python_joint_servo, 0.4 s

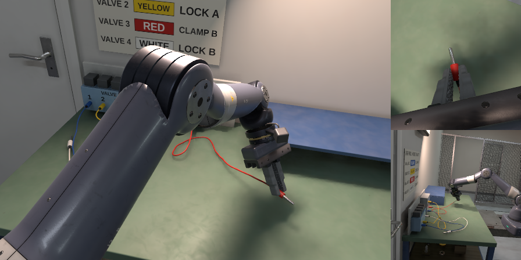R joints 22 66 43 -34 84 117, 559 -337 67, -37 -44 -82, -75 66 -2, 12. Torso joints 516. Base. Camera 33 -210 555, 82 13 -56, 19 -98 6
arm.servo_j([0.389, 1.147, 0.755, -0.586, 1.471, 2.038])
arm.gripper.move(0.012)
torso.move(0.516)
base.move(0.000, 0.000, 0.000)

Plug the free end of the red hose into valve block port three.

arm.servo_j([0.359, 1.122, 0.793, -0.591, 1.450, 2.008])
arm.gripper.move(0.000)
